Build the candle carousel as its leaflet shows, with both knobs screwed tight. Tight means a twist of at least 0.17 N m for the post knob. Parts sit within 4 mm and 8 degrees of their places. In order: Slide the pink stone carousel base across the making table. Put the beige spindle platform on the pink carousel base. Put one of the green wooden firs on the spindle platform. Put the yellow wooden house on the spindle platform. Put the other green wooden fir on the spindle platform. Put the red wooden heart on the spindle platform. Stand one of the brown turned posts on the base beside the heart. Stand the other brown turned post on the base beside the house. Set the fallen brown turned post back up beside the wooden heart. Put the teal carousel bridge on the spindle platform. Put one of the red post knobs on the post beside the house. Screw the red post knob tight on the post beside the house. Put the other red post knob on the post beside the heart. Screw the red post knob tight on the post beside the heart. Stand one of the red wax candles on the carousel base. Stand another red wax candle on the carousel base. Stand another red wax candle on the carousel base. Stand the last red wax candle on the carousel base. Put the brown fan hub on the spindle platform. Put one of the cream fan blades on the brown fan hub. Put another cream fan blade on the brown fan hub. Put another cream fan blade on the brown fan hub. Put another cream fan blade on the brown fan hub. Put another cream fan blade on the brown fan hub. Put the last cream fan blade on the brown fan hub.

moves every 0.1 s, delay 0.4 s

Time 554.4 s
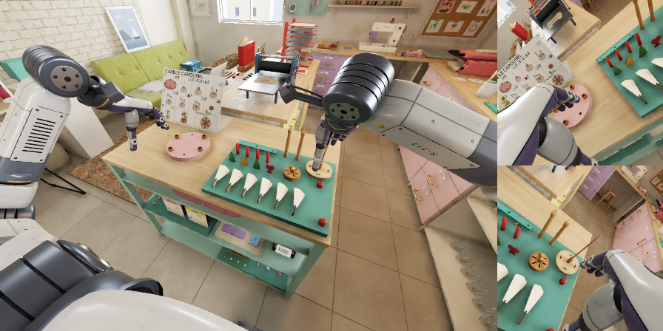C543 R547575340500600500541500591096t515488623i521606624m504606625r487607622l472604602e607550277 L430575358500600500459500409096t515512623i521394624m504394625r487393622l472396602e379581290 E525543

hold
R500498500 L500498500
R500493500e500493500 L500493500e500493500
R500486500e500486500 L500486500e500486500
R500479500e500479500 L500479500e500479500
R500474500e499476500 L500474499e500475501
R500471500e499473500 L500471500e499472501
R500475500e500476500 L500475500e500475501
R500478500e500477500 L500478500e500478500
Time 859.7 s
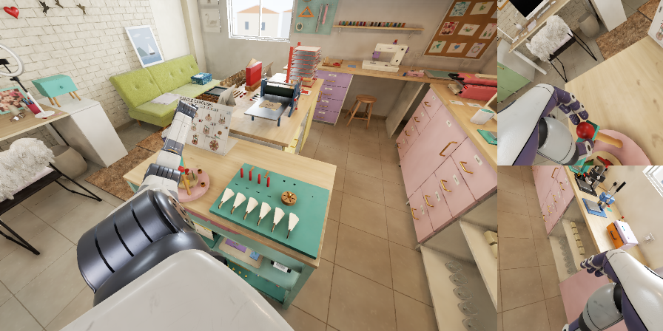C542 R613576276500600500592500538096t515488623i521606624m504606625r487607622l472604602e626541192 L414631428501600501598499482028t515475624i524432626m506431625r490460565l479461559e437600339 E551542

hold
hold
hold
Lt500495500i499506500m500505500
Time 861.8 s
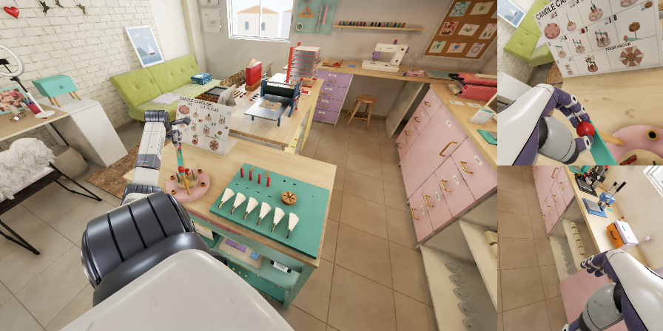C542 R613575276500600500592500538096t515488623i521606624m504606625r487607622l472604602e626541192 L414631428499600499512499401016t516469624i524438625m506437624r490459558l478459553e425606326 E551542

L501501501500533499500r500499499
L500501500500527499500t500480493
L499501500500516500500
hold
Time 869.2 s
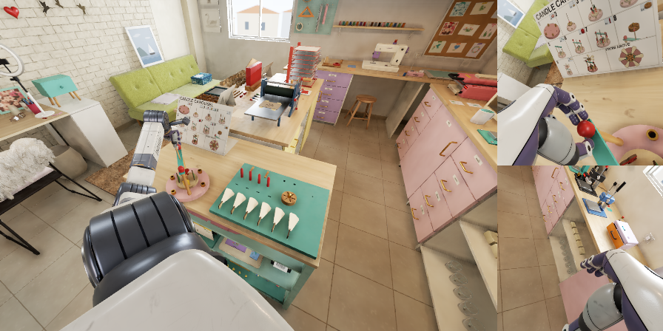C542 R613575276500600500592500538096t515488623i521606624m504606625r487607622l472604602e626541192 L414631428501600500530500405028t515475624i524432625m506432625r490459562l478460556e423605325 E551542

L500499501499450501500
L500498500499459500500e527467533
L500499499499464500500
L499499499499471500500
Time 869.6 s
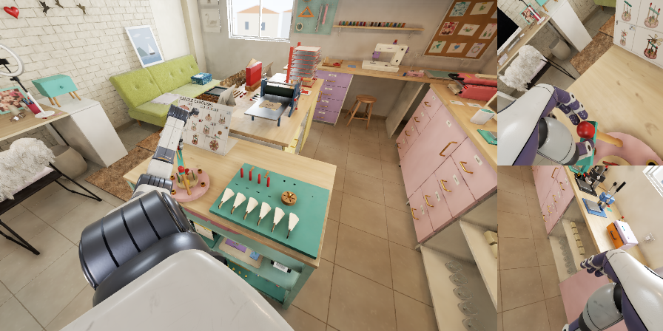C542 R613575276500600500592500538096t515488623i521606624m504606625r487607622l472604602e626541192 L414631428501600501587499451029t515475624i524431625m506431625r490460566l479461559e433603334 E551542

L500499499499483500500
hold
L500501499500499500500
hold
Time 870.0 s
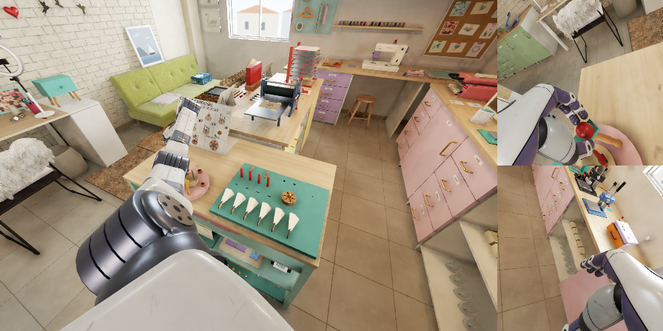C542 R613575276500600500592500538096t515488623i521606624m504606625r487607622l472604602e626541191 L414631428500600501600500510029t515475625i524431625m506432626r490460566l479461559e444592347 E551542

Lt500497500i500502500m500503500
L500500500500501500500t500494500i500504500m500506500
L500500500500502500500t500494500i500504500
L500500500499505500500i500504500m500504500
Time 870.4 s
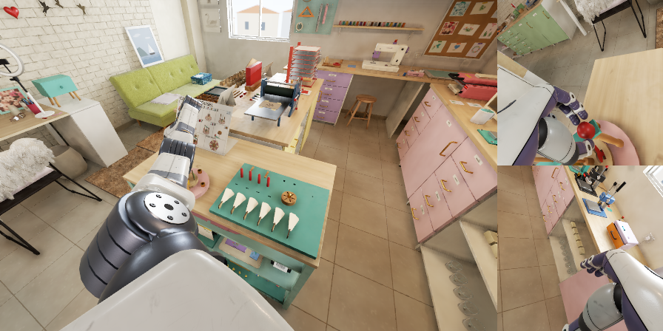C542 R613575276500600500592500538096t515488623i521606624m504606625r487607622l472604602e625541191 L414631428500600500597500525029t515475625i524431625m506432626r490460566l479461559e449585351 E551542

L500500500499510500500t500497499i500501500m500502499
L501501501500521500500t501484494i499506498m500508496r500500499l500499499e487528483
L500501500501534500500t503473489i498511496m500513494r500500497l500500497e484542473
L499500499500544500500t502473489i498512496m500513494
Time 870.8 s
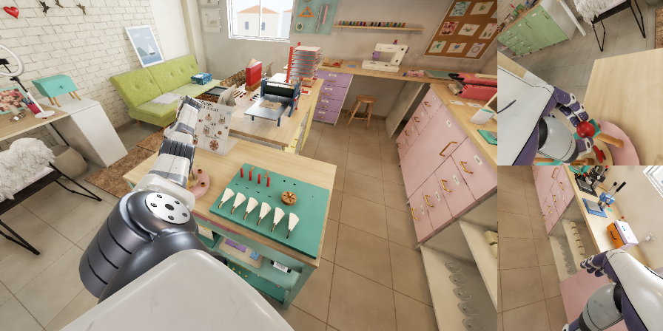C542 R613575276500600500592500538096t515488623i521606624m504606625r487607622l472604602e626541191 L414631428500600500597500524021t515471625i524434625m506436626r490460566l479461559e448586351 E551542

L498500499500550500500t502470487i498514495m499515493r500500497l501500497
L499500500500552500500t502469487i498515495m499516493r500500497
L499500500500554499500t501470487r500500497l501499498
L500500500500554499500t501472488m500514494r500500497l500500498
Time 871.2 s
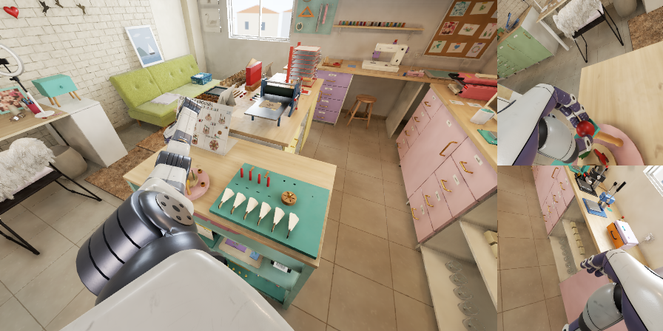C542 R613575276500600500592500538096t515488623i521606624m504606625r487607622l472604602e626541191 L414631428500600500600500496017t516468624i523436625m506437625r490460565l479461558e444596345 E551542

L500501500501553499500t500474490i498513496m500513495l500500498
L500501500501553499500t500476491i498512496m500512495r500499497l500500498
L500501500500553499500t500477491m500511495l500499498
L500501500500554499500t499479492i499511496m500510495
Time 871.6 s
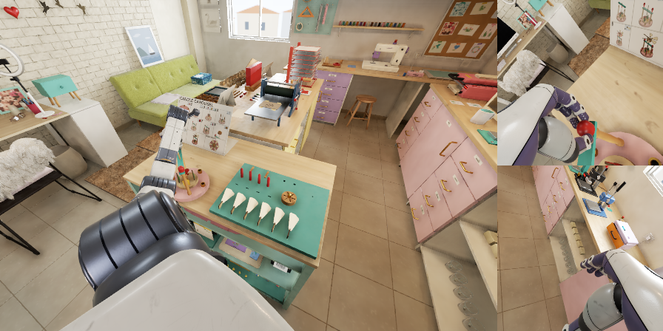C542 R613575276500600500592500538096t515488623i521606624m504606625r487607622l472604602e626541192 L414631428500600499573499432016t517468624i524436625m505438625r490460561l479461555e433606332 E551542

L500501501500554499500t499480493i499510497m500510496r499499499l500499499
L500501501500549499500l500499499
L501501500500541499500t500479492r500499499
L502501500500535499500
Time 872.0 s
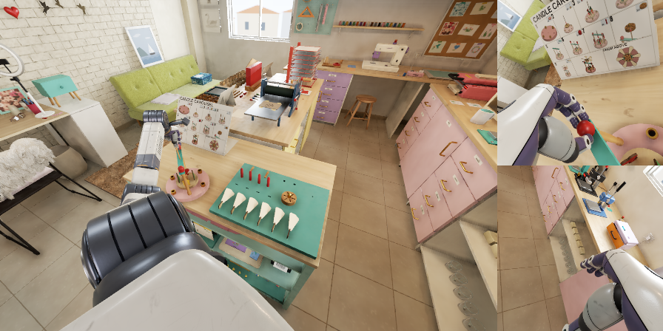C542 R613575276500600500592500538096t515488623i521606624m504606625r487607622l472604602e626541192 L414631428500600499508499400016t516468624i523435625m505438625r490459557l479460552e424605326 E551542

L501501500500531499500
L499501500500519500500t500477491i498512496m500512495r499499499
L499501499500507500500
hold
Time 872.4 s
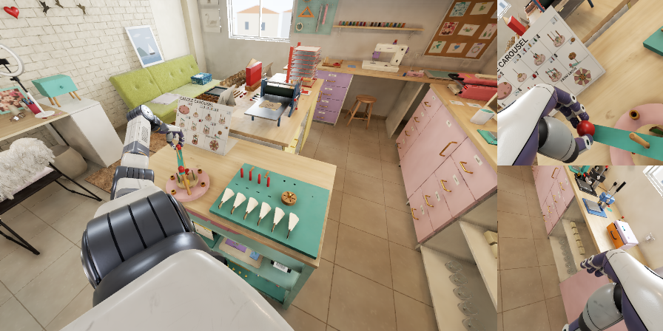C542 R613575276500600500592500538096t515488623i521606624m504606625r487607622l472604602e626541192 L414631428500600499444499417016t516468624i524436625m505438625r490458556l478459551e421593334 E551542

hold
L499501500500500500500
hold
hold
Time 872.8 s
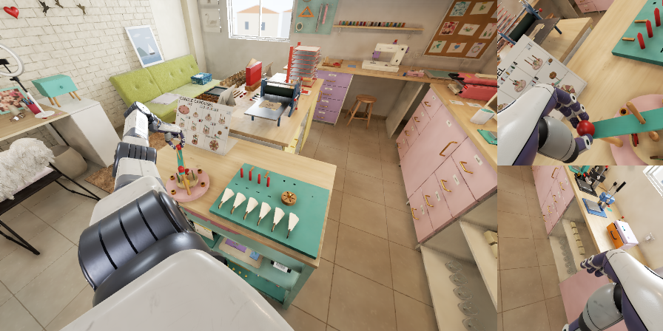C542 R613576276500600500592500538096t515488623i521606624m504606625r487607622l472604602e625541191 L414631428500600500423500436016t515468624i524436625m505438625r490457556l478459551e424582341 E551542

L501500501500498500500t500488496i499506498m500506497
L501500501500495500500t501500500i500501500m500501500
L501500501500484500500t500502500i500498500m500498500
L500500500500472500500t500503500i500496500m500496500
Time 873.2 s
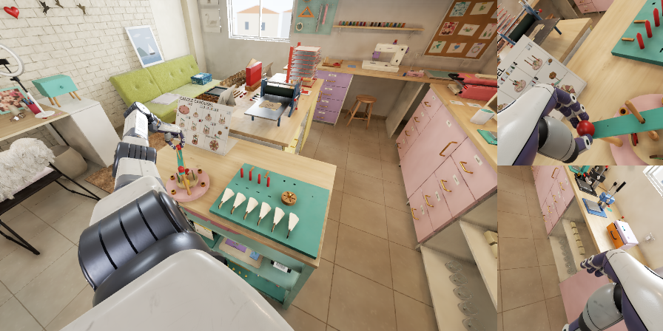C542 R613575276500600500592500538096t515488623i521606624m504606625r487607622l472604602e626541192 L413631428500600500423500436016t515468624i524436625m505438625r489457556l478459551e424582341 E551542

L499500499500464500500t500503500i500496500m500496500
L500500499500458500500t500502500
L501500500500452500500t500503500i500501500m500498500r500501502l500501502
L501500501500449500500i500501500m501498500r500502506l501502505e508526485
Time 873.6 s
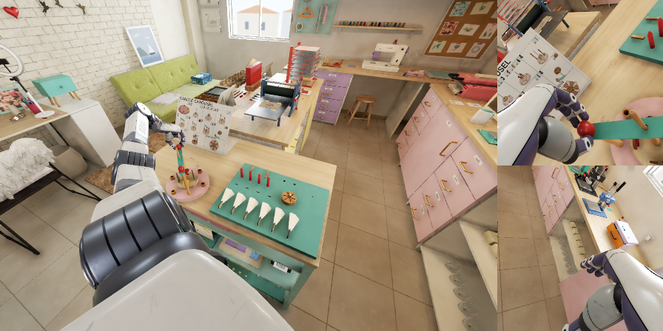C542 R613575276500600500592500538096t515488623i521606624m504606625r487607622l472604602e626541191 L414631428500600500433500426021t515471624i524434625m505436625r489457556l478459551e423586338 E551542

L501500501500448500500m501499500r500501504l500501504
L501500501500448500500i500499500r501502504
L501500501500447500500r500501505l500500502
L500500501500448500500
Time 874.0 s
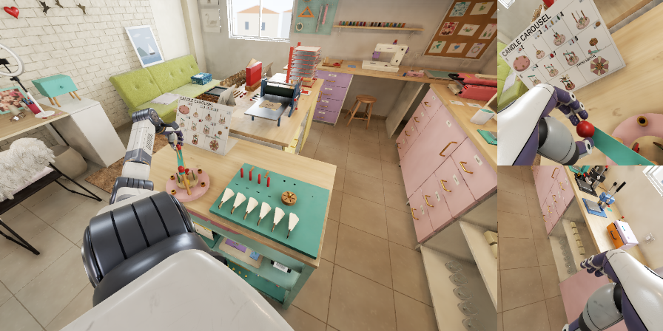C542 R613575276500600500592500538096t515488623i521606624m504606625r487607622l472604602e626541192 L414631428500600499487499401027t515474624i524432625m505432625r490458557l478459552e421601327 E551542

L500500500499448500500r500499503
L500500500499448500500l501500502
L500500500499453501500r500500501
L499500500499470501500l500500502
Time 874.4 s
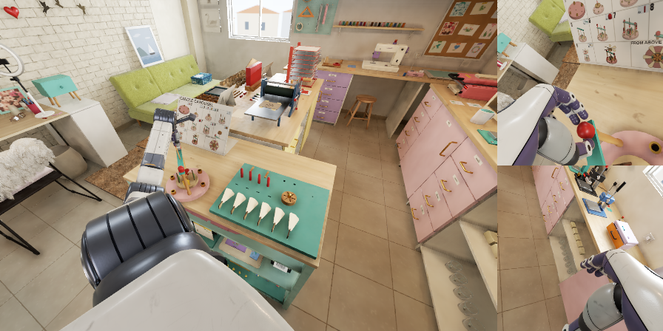C542 R613575276500600500592500538096t515488623i521606624m504606625r487607622l472604602e626541192 L414631428501600500556500417028t515475624i524431625m506431625r490460564l478460556e426606327 E551542

L499500500499488501500
hold
hold
Lm500501500
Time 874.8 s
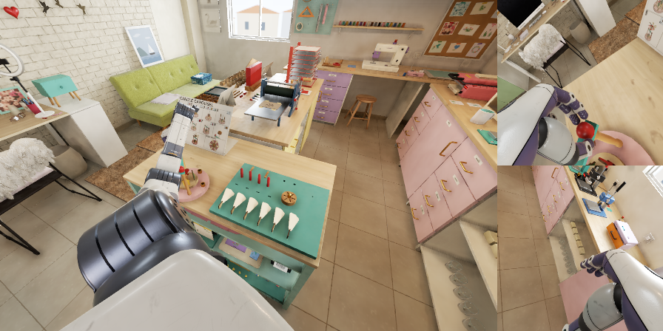C542 R613575276500600500592500538096t515488623i521606624m504606625r487607622l472604602e626541191 L414631428500600501595500470028t515475624i524431625m506431625r490460566l479460558e437603337 E551542

L501500500500501499500t500496500i500504500m500505500
L501500500500503499500
L500500500500507500500i500504500m500505500
L499500500500513500500t500499500i500504500
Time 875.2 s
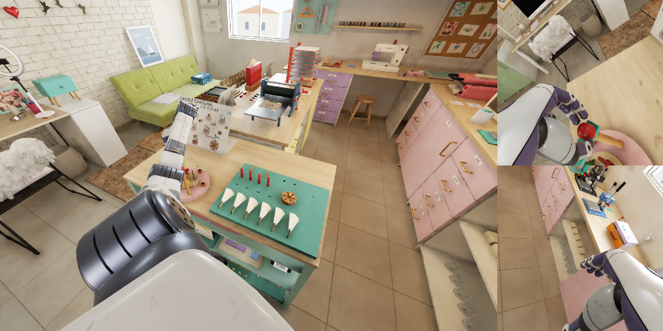C542 R613575276500600500592500538096t515488623i521606624m504606625r487607622l472604602e626541192 L414631428500600500597500474028t515475624i524431625m506431625r490460566l478460559e439601340 E551542

L499501500499529500500t500501500i500501500m500501499
L500501500500546499500t501489497i499503499m500505498r500500499l501500499
L500501499500556500500t502478493i498508497m500509496r500500497l501500498e468511470
L499500499501559500500t503469487i498513495m499514494l501500497
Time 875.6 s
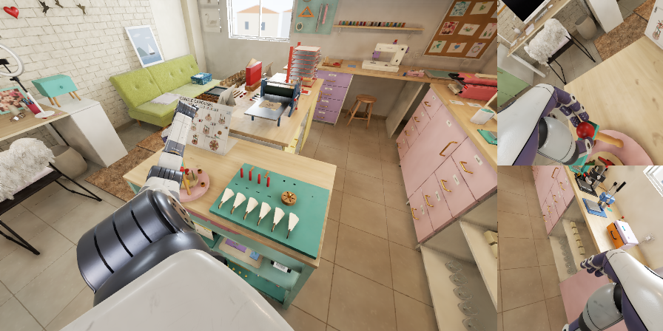C542 R613576276500600500592500538096t515488623i521606624m504606625r487607622l472604602e626541191 L414631428500600500595500468021t515472624i524435625m506436626r490460566l478460559e438601339 E551542

L499499499501559499500t502467485i498516494m499516492r500500497
L500500500501559499500t502466485i497517494m499517492r500500497l500500498
L500500501501558499500t502467485r500500497l500500498
L500499501500556499500t502469486m500516493r500500497l500499498
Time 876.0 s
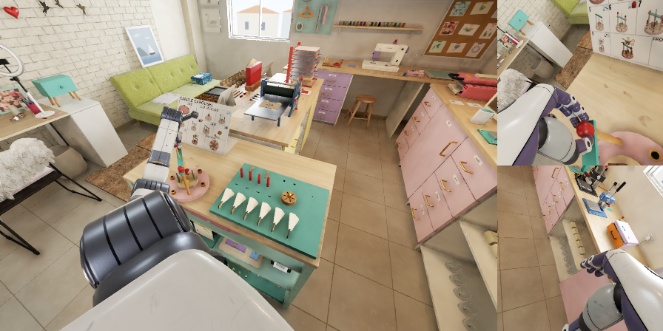C542 R613575276500600500592500538096t515488623i521606624m504606625r487607622l472604602e626541191 L414631428500600499557499418017t517469624i523436625m506438625r490460564l479460557e429606330 E551542

L500499500500550499500t501471487i499516494m501515493r500499497l501499498
L501500501500543499500t500473489i499515495m501514494r500499497l500499498
L501500500500538499500t499476490i498513495m500512494l500499498
L500500499500526499500t499478491i498512496m500512495r500499498
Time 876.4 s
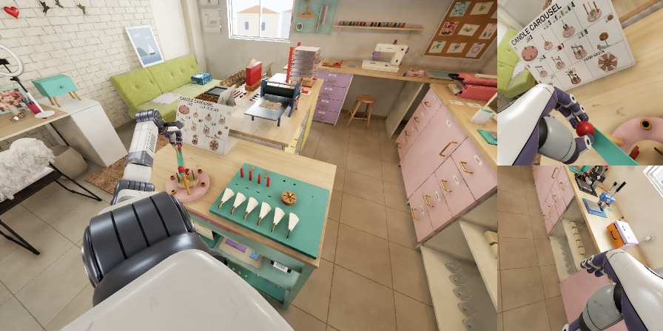C542 R613575276500600500592500538096t515488623i521606624m504606625r487607622l472604602e626541192 L414631428500600499481499402016t517468623i523436625m505438625r490460561l479460555e421602326 E551542

L499500499t499479492i498511496m500511495l500499499
L499500500500503500500t498485495i499508498m500508497r500499499
Lt498486496i498507498m500507497r500499499l500500499
Lt498485495r499499499
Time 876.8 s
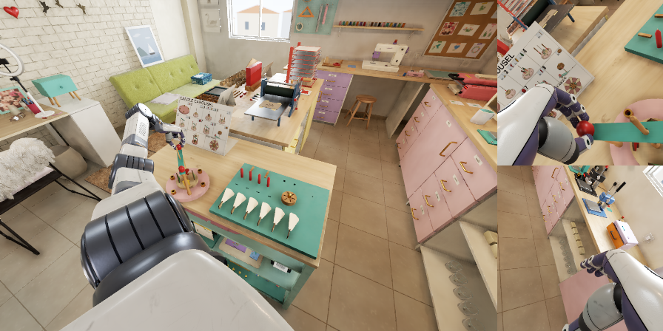C542 R613575276500600500592500538096t515488623i521606624m504606625r487607622l472604602e626541192 L414631428500600499430499429016t516468623i524437625m505438625r490459558l478459552e421588336 E551542

Lm500508497r499498499
L501500500500499500500t499489497i499505498m500505498r500499500
L501500499500497500500t500498500i500501500m500501500r501500500
L500500499500492500500t500502500i500498500m500499500
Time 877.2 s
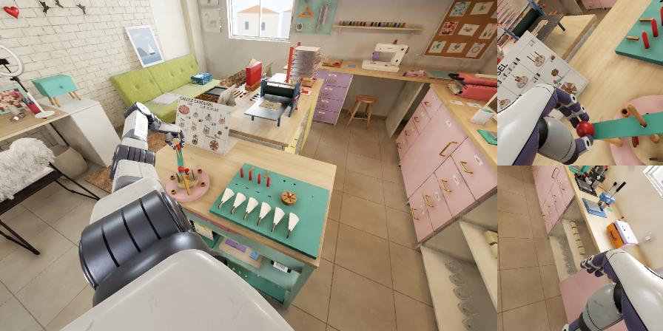C542 R613575276500600500592500538096t515488623i521606624m504606625r487607622l472604602e626541192 L414631428500600499426500433017t515469624i524437625m506438625r490458556l478458551e423583340 E551542

L500500500500479500500t500503500i500496500m500496500r500501500
L500500500500466500500t500503500i500496500
L500500499500457500500i500498500
L500499499500451500500t500502500m500498500r500501502l500501503
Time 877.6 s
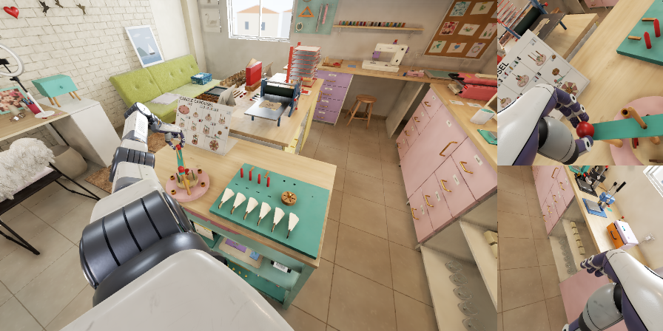C542 R613575276500600500592500538096t515488623i521606624m504606625r487607622l472604602e626541191 L414631428500600499428500431019t515471624i524436625m505437625r490457556l478458551e422584339 E551542

L501499500500449500500r500501506e505526484
L501499501500448500500i500499500m501498500r500501505l501502506
L501500501500448500500l500501504
L500501501500447500500r500500502l500500503
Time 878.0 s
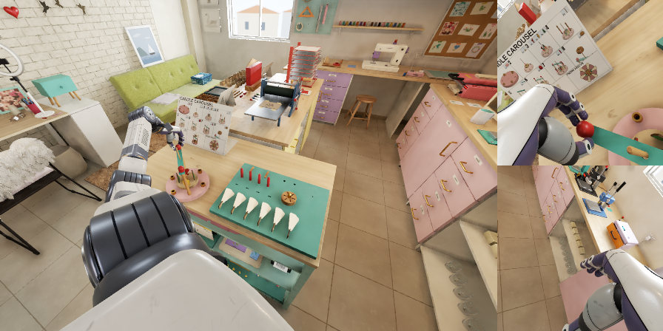C542 R613575276500600500592500538096t515488623i521606624m504606625r487607622l472604602e626541191 L414631428500600499468499405026t515474624i524432625m506433625r490458556l478458551e419596329 E551542

L501501501499448500500r500500502l500500502
L501500501499448501500
L500500500499447501500r500500502l501500501
L500500500499448501500r500500502l501500501
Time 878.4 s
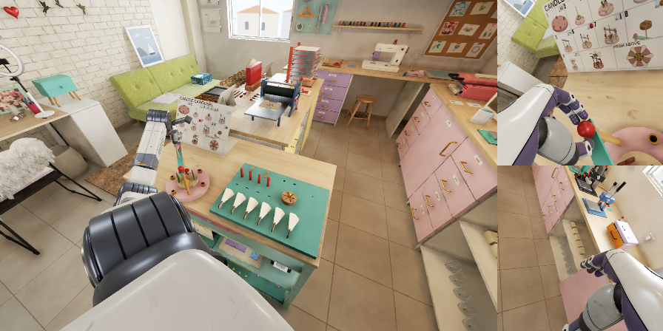C542 R613575276500600500592500538096t515488623i521606624m504606625r487607622l472604602e626541192 L414631428501600500539500408028t515474624i524431625m506431625r490459562l478460557e422605325 E551542

L500499500499451500500
L500499500499458500500r500500502l500501501e529469533
L499500500499463500500
L498499499499475500500
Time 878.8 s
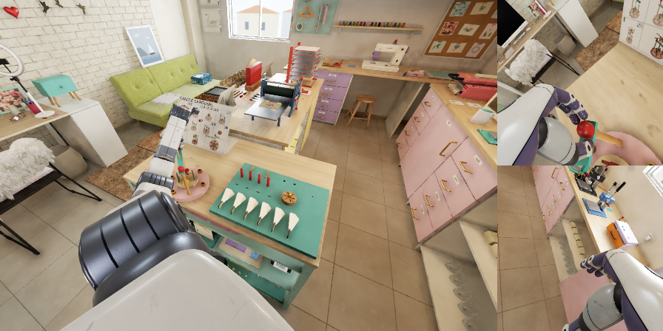C542 R613575276500600500592500538096t515488623i521606624m504606625r487607622l472604602e626541192 L414631428501600501590499457028t515475624i524431625m507431625r490459564l479460558e432603334 E551542

hold
hold
hold
hold
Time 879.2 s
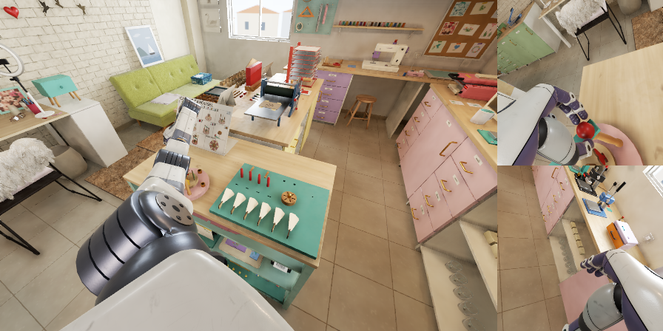C542 R613576276500600500592500538096t515488623i521606624m504606625r487607622l472604602e626541191 L414631428501600500599499512028t515475624i524431625m507431625r490460566l479461559e444592347 E551542

L501501501500501500500t500496500i500503500m500505500
L501501501500502501500
L501501500500503501500i500503500m500505500
L500500500500505500500t500497500i500503500m500505500
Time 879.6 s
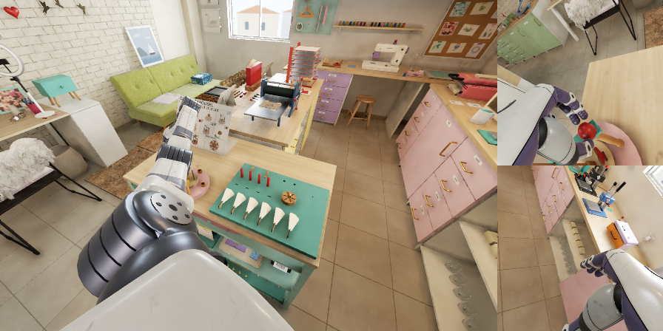C542 R613576276500600500592500538096t515488623i521606624m504606625r487607622l472604602e626541192 L414631428501600500599499516028t515475624i524431625m507431625r490460566l479461560e446589349 E551542

L499500500500507499500t500502500i500503500m499500500
L499500500500510500500i500504500m500499500
L500501500500517500500i500504500
L501501500500525500500i500499500m500501500
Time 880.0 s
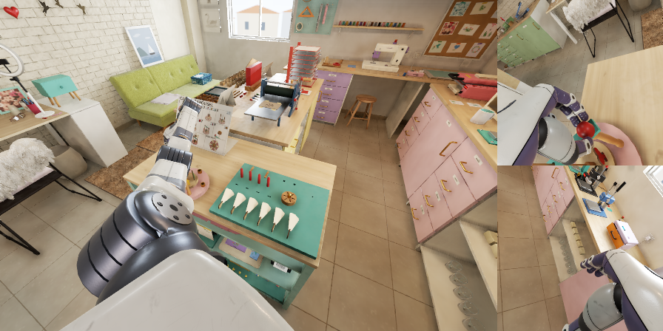C542 R613576276500600500592500538096t515488623i521606624m504606625r487607622l472604602e626541191 L414631428500600500599500513021t515472624i524435625m507436625r490460566l479461560e446590348 E551542

L500500500500530500500t501487497i499503499m500506498r500500498l500500499e473518477
L500499499500530500500t502480495i499507498m499509497r500500497l501500497
L500499499500530500500t501481494i499509497m500509496
L500499500500530499500t501479493i498512496m500510495r500500497l501499497
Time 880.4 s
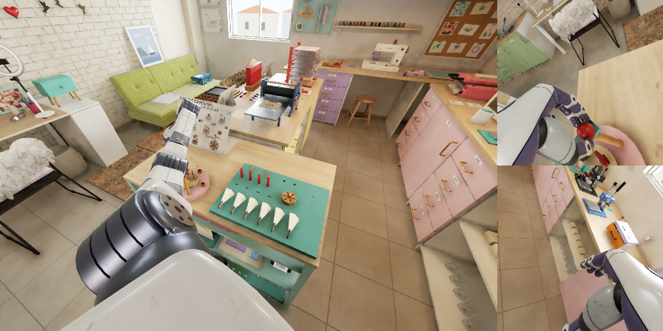C542 R613576276500600500592500538096t515488623i521606624m504606625r487607622l472604602e626541191 L414631428500600500600500495022t515474624i524438625m506436625r490460566l479461560e442594345 E551542

L500499500500530500500t501476491i498514495m500512494r499500497
L500499500501530500500l500500498
L500499500501530500500t501475490r500500497l500500498
L500499500500529499500t501474490i497514495m499512494l500500498
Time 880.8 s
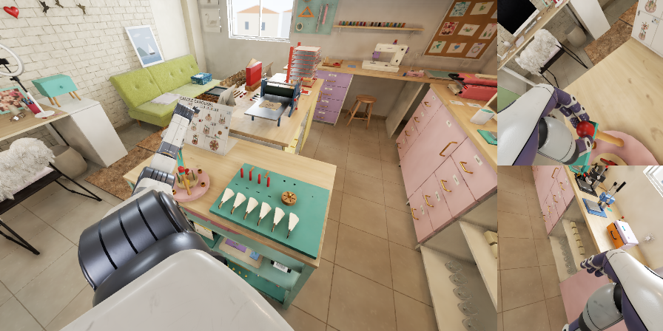C542 R613575276500600500592500538096t515488623i521606624m504606625r487607622l472604602e626541191 L414631428500600499589500454017t516470624i524437625m506438625r491460563l479461557e433601336 E551542

L500499500500530499500m499513494r500499497l500499498
L500499500501530500500t501473489i497515494l500499498
L500499500501530500500r500499498
L500499500500530500500t501472488i498516494m499513494r500499498l500499499
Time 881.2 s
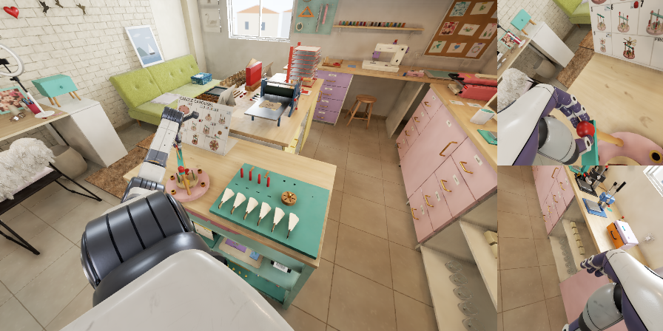C542 R613575276500600500592500538096t515488623i521606624m504606625r487607622l472604602e626541191 L414631428500600500562500422016t516469624i524437625m507438625r490460560l479460554e426604329 E551542

L500499500500530500500t500468486i498518493m499515493l500499499
L500499500500530500500t500467484i498519492r499499499
L500499499501530500500r499499499
L500499499501531499500t499467485
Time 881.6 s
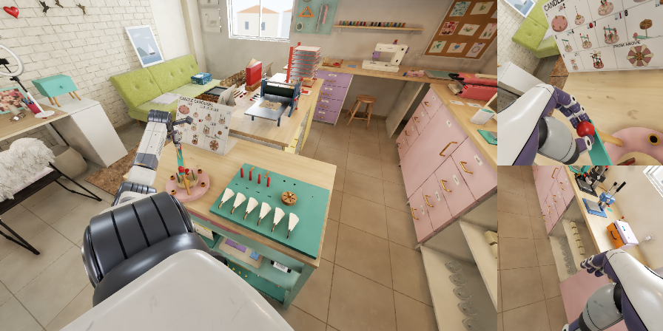C542 R613575276500600500592500538096t515488623i521606624m504606625r487607622l472604602e626541191 L414631428500600500526499403016t517469624i523437625m506439624r490459557l478459552e422604325 E551542

L500499500500531499500t497468485
L500499500500529500500
L501499499500523500500
L501499499500516500500
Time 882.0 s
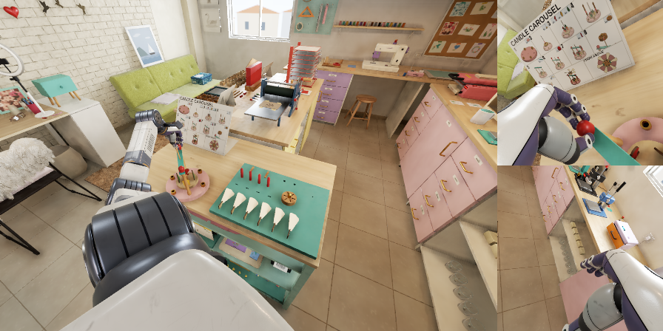C542 R613575276500600500592500538096t515488623i521606624m504606625r487607622l472604602e626541191 L414631428500600500484500401015t519468623i525437625m505440624r490458556l478458551e419601325 E551542

L500499499500512500500t493469485i495520492
L500499499500510500500
L501499499500499500500
Lt491470486
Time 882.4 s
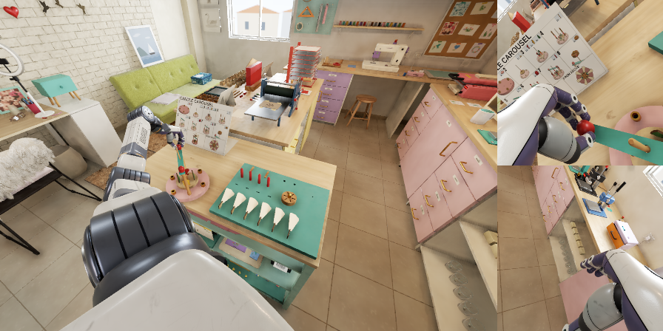C542 R613575276500600500592500538096t515488623i521606624m504606625r487607622l472604602e626541191 L414631428500600500451500413013t521467623i526437625m504441624r490457556l478458551e419595330 E551542

hold
hold
Lt491469486m501514493
Lt494475490i496516494m501512494
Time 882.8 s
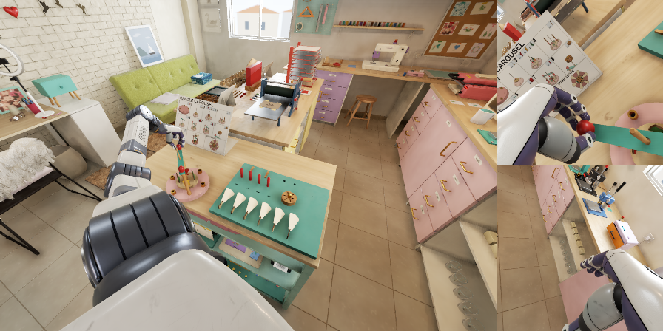C542 R613575276500600500592500538096t515488623i521606624m504606625r487607622l472604602e626541191 L414631428500600500447500415013t521467623i525437625m504441624r490457556l478458551e419592332 E551542

L500499500500499500500t496490497i498506498m501504498
L500499500500495500500t500501500i500499500m500499500
L500500500500478500500t500503500i501497500m500497500
L500500500499460500500t500504500i501496500m500496500
L501500499500450500500t497509500i500491500m501490500r500502503l500501501
L501500500500447500500t496508500i499494500m502490500r500502506l501502505
L501500500500446500500t496505501m502494501r500501505l500501504
